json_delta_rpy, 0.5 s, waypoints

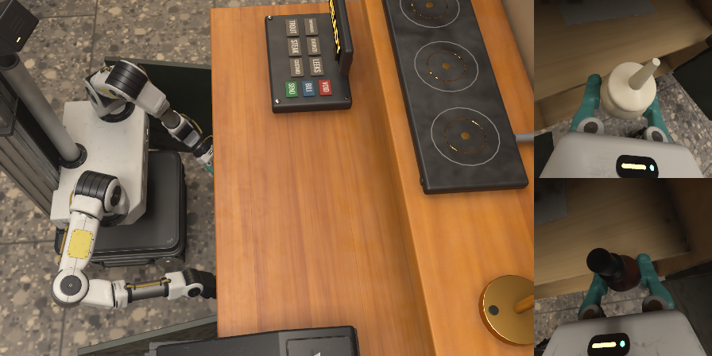R 450 -422 445, 76 0 -65, 0 -100 0, 38. L 403 -25 482, 66 -48 -57, -59 -81 0, 57. Camera 492 -832 2013, 3 45 -89, 100 -7 0

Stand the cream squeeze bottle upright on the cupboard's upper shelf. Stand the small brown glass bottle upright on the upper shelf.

{"right": {"position": {"x": 72.1, "y": 5.7, "z": 7.9}, "rotation": {"roll": -0.2, "pitch": -0.4, "yaw": -3.7}, "grip": 0.39}, "left": {"position": {"x": 81.3, "y": 92.1, "z": -3.0}, "rotation": {"roll": 0.5, "pitch": -0.2, "yaw": 19.4}, "grip": 0.72}}
